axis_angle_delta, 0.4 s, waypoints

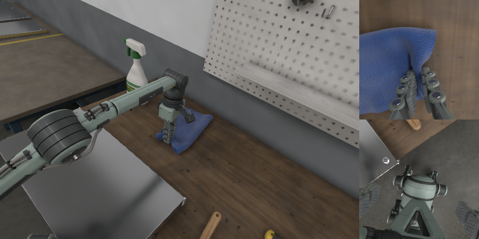R 403 56 243, 0 0 -100, 0 -100 0, 116. L 561 585 24, 0 0 -100, -55 -83 0, 9. Camera 519 39 577, 10 76 -64, 99 -4 11

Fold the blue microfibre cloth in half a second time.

right position: 0.1 0.1 0.0; rotation: -0.80 0.61 0.02 0.1
left position: 0.1 0.3 -0.4; rotation: -0.62 0.25 0.74 0.4; gripper: 0.5
